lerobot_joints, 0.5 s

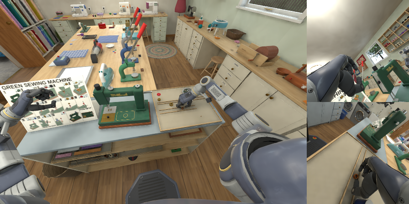R joints 55 63 -76 54 98 -85 -93, 511 -318 20, 0 0 -100, 5 100 0, 16, tips 17 25 107, 17 69 108, 6 43 74, -10 41 66, -22 39 59. L joints 63 48 -30 58 126 -93 -76, 515 363 273, 46 -79 -41, -23 34 -91, 12, tips 17 -28 106, 17 -66 108, 6 -43 74, -10 -40 66, -21 -39 59. Torso joints 648. Base. Head -11 50. Camera 109 -15 625, 63 -13 -77, -20 -98 0
{"right_j1.pos": 54.6, "right_j2.pos": 62.9, "right_j3.pos": -76.3, "right_j4.pos": 53.9, "right_j5.pos": 97.7, "right_j6.pos": -85.2, "right_j7.pos": -93.3, "right_grip.pos": 17, "right_thumb_x.pos": 16.6, "right_thumb_y.pos": 24.9, "right_thumb_z.pos": 106.7, "right_index_x.pos": 17.0, "right_index_y.pos": 69.1, "right_index_z.pos": 107.7, "right_middle_x.pos": 6.1, "right_middle_y.pos": 43.3, "right_middle_z.pos": 73.7, "right_ring_x.pos": -9.7, "right_ring_y.pos": 40.7, "right_ring_z.pos": 65.7, "right_little_x.pos": -21.7, "right_little_y.pos": 39.4, "right_little_z.pos": 59.2, "left_j1.pos": 62.9, "left_j2.pos": 48.4, "left_j3.pos": -30.2, "left_j4.pos": 58.5, "left_j5.pos": 126.4, "left_j6.pos": -93.0, "left_j7.pos": -76.1, "left_grip.pos": 12, "left_thumb_x.pos": 17.4, "left_thumb_y.pos": -27.8, "left_thumb_z.pos": 106.1, "left_index_x.pos": 17.5, "left_index_y.pos": -65.9, "left_index_z.pos": 107.8, "left_middle_x.pos": 6.4, "left_middle_y.pos": -43.4, "left_middle_z.pos": 73.8, "left_ring_x.pos": -9.8, "left_ring_y.pos": -40.4, "left_ring_z.pos": 66.2, "left_little_x.pos": -21.4, "left_little_y.pos": -39.3, "left_little_z.pos": 59.2, "t1.pos": 647.9, "forward.pos": 0.0, "left.pos": 0.0, "turn_left.pos": 0.0, "pan.pos": -11.4, "tilt.pos": 49.8}

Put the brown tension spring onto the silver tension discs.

{"right_j1.pos": 54.5, "right_j2.pos": 61.5, "right_j3.pos": -76.5, "right_j4.pos": 53.1, "right_j5.pos": 96.8, "right_j6.pos": -84.2, "right_j7.pos": -94.5, "right_grip.pos": 17, "right_thumb_x.pos": 16.5, "right_thumb_y.pos": 25.0, "right_thumb_z.pos": 106.7, "right_index_x.pos": 16.7, "right_index_y.pos": 69.3, "right_index_z.pos": 107.6, "right_middle_x.pos": 6.1, "right_middle_y.pos": 43.7, "right_middle_z.pos": 73.4, "right_ring_x.pos": -9.7, "right_ring_y.pos": 40.7, "right_ring_z.pos": 65.5, "right_little_x.pos": -21.4, "right_little_y.pos": 39.4, "right_little_z.pos": 58.8, "left_j1.pos": 62.9, "left_j2.pos": 48.4, "left_j3.pos": -30.2, "left_j4.pos": 58.5, "left_j5.pos": 126.4, "left_j6.pos": -93.0, "left_j7.pos": -76.1, "left_grip.pos": 12, "left_thumb_x.pos": 17.0, "left_thumb_y.pos": -27.7, "left_thumb_z.pos": 106.0, "left_index_x.pos": 17.5, "left_index_y.pos": -65.8, "left_index_z.pos": 107.8, "left_middle_x.pos": 6.3, "left_middle_y.pos": -43.9, "left_middle_z.pos": 73.1, "left_ring_x.pos": -9.8, "left_ring_y.pos": -40.4, "left_ring_z.pos": 66.3, "left_little_x.pos": -21.2, "left_little_y.pos": -39.3, "left_little_z.pos": 58.6, "t1.pos": 647.9, "forward.pos": -0.2, "left.pos": -0.2, "turn_left.pos": 0.0, "pan.pos": -11.4, "tilt.pos": 49.8}
